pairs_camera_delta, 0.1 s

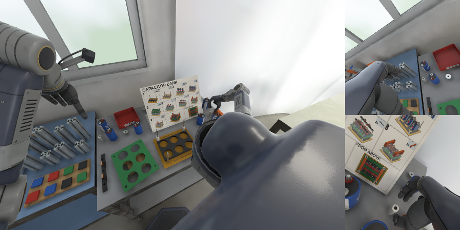R 295 -47 847, -12 75 65, -48 -62 62, 36, tips 15 22 124, 24 72 126, 6 72 125, -10 40 66, -21 39 60. L -331 -25 403, 0 71 70, 74 47 -48, 96, tips 15 12 123, 21 -106 124, 4 -106 125, -13 -107 122, -28 -104 102. Base. Head -48 45. Camera 643, 0 -71 -71

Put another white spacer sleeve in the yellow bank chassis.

R: position x=+0 y=+13 z=+14 thumb thumb_x=+0 thumb_y=+0 thumb_z=+0 index index_x=+0 index_y=+0 index_z=-1 middle middle_x=+0 middle_y=+0 middle_z=+0 ring ring_x=+0 ring_y=+0 ring_z=+0 little little_x=+0 little_y=+0 little_z=+0 | L: position x=+0 y=+0 z=+0 | base forward=+0 left=+0 turn_left=+0.0
